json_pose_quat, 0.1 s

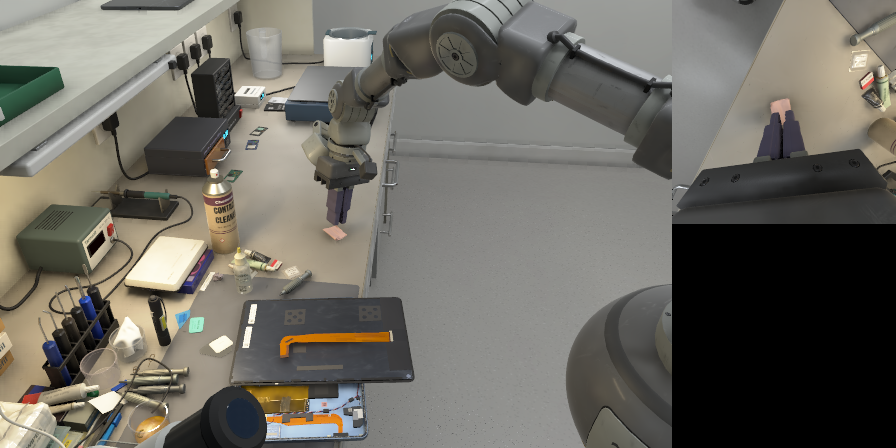R 101 -632 791, 18 0 -98, 98 -2 18, 7. Camera 610 59 1348, -49 -67 -56, -80 60 -1
{"arm": {"position": [0.101, -0.632, 0.791], "rotation": [0.062, 0.713, 0.696, 0.063], "gripper": 0.007}}

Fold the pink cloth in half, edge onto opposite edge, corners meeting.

{"arm": {"position": [0.109, -0.633, 0.795], "rotation": [0.004, 0.716, 0.698, 0.004], "gripper": 0.000}}
